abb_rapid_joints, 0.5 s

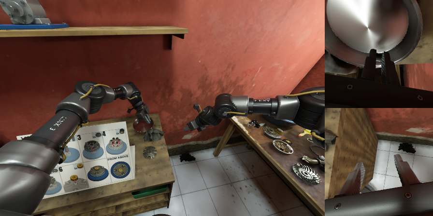R joints 97 25 -113 100 -45 -14 124, 608 -94 103, 39 31 -87, 63 -78 0, 55. L joints 91 16 -124 50 -48 39 -138, 674 192 47, -3 -37 -93, 100 -8 0, 11. Torso joints 735. Base. Camera 136 12 623, 77 11 -63, 14 -99 0
T_ROB_R: MoveAbsJ [97.2,24.5,-112.7,100.5,-44.8,-14.5,123.6], vmax, fine, tool0;
T_ROB_R: g_MoveTo 55.1;
T_ROB_L: MoveAbsJ [91.4,15.9,-123.6,49.9,-48.4,39.0,-137.7], vmax, fine, tool0;
T_ROB_L: g_MoveTo 11.3;
Set_torso [735.5];
Set_base [0.0,0.0,0.0];

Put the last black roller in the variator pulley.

T_ROB_L: MoveAbsJ [101.4,24.8,-125.7,68.4,-58.1,25.7,-131.8], vmax, fine, tool0;
T_ROB_L: g_MoveTo 0.1;
